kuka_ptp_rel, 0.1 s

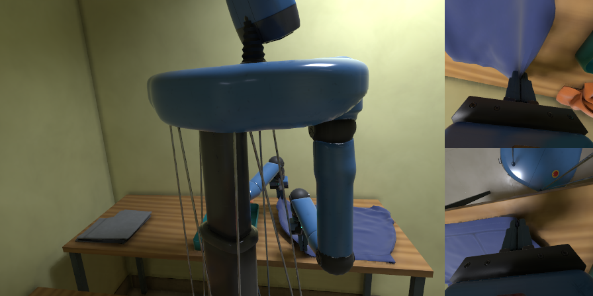R joints -48 -13 116 -5 -102 13, 277 -25 41, 7 -4 -100, -56 83 -7, 6. L joints 4 8 99 -4 -90 28, 547 266 85, 29 10 -95, -54 84 -8, 7. Torso joints 708. Base. Camera -628 -534 746, 67 70 -25, 71 -70 -7

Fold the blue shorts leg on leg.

R: PTP_REL {A1 0.34, A2 -0.30, A3 1.10, A4 0.08, A5 -0.27, A6 -0.37}
R: GRIP(5.6)
L: PTP_REL {A1 -1.04, A2 0.78, A3 1.17, A4 -1.00, A5 -1.78, A6 0.82}
L: GRIP(7.6)
